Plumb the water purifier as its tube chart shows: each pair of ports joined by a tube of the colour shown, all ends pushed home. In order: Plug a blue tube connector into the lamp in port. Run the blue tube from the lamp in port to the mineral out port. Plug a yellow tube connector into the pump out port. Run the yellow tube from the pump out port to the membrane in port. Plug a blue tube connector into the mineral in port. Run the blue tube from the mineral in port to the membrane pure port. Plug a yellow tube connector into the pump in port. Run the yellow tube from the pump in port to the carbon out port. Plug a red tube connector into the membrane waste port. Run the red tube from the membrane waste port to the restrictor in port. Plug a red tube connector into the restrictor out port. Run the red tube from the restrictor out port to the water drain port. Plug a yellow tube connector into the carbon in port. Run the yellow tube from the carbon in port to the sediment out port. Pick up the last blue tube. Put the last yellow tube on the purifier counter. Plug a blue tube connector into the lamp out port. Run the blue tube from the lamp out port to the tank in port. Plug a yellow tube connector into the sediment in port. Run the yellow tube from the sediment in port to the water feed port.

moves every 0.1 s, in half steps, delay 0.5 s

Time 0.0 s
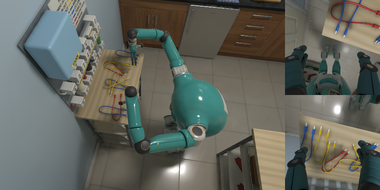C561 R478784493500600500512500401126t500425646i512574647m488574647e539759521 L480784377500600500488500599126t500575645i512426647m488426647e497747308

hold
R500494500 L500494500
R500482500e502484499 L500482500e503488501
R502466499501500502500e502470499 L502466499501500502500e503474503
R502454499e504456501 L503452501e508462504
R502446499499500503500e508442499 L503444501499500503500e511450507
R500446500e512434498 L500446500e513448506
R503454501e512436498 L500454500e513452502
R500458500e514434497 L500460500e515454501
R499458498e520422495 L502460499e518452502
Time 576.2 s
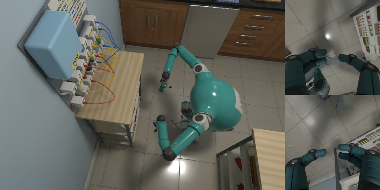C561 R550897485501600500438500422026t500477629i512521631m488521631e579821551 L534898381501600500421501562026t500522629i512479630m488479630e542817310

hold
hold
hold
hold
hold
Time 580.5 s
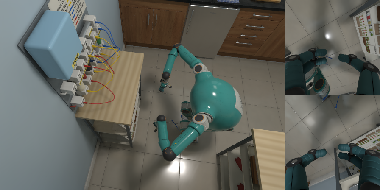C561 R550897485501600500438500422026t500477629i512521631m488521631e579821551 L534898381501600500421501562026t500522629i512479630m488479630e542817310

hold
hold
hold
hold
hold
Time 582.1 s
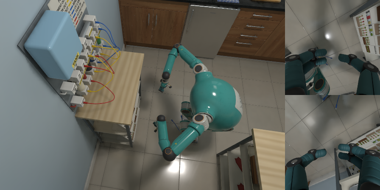C561 R550897485501600500438500422026t500477629i512521631m488521631e579821551 L534898381501600500421501562026t500522629i512479630m488479630e542817310

hold
hold
hold
hold
hold
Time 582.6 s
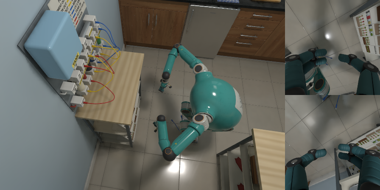C561 R550897485501600500438500422026t500477629i512521631m488521631e579821551 L534898381501600500421501562026t500522629i512479630m488479630e542817310

hold
hold
hold
hold
hold
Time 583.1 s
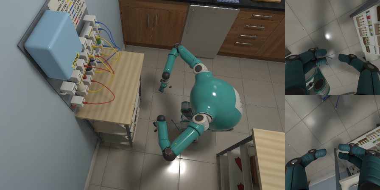C561 R550897485501600500438500422026t500477629i512521631m488521631e579821551 L534898381501600500421501562026t500522629i512479630m488479630e542817310

hold
hold
hold
hold
hold
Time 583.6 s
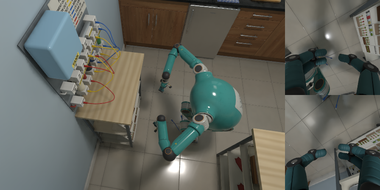C561 R550897485501600500438500422026t500477629i512521631m488521631e579821551 L534898381501600500421501562026t500522629i512479630m488479630e542817310

hold
hold
hold
hold
hold
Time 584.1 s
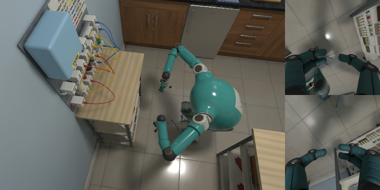C561 R550897485501600500438500422026t500477629i512521631m488521631e579821551 L534898381501600500421501562026t500522629i512479630m488479630e542817310

hold
hold
hold
hold
hold
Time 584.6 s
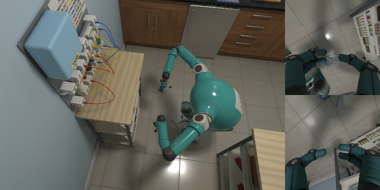C561 R550897485501600500438500422026t500477629i512521631m488521631e579821551 L534898381501600500421501562026t500522629i512479630m488479630e542817310

hold
hold
hold
hold
hold
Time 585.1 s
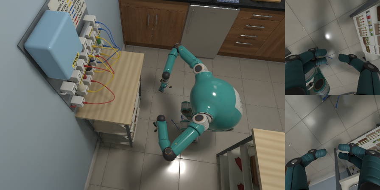C561 R550897485501600500438500422026t500477629i512521631m488521631e579821551 L534898381501600500421501562026t500522629i512479630m488479630e542817310

hold
hold
hold
hold
hold
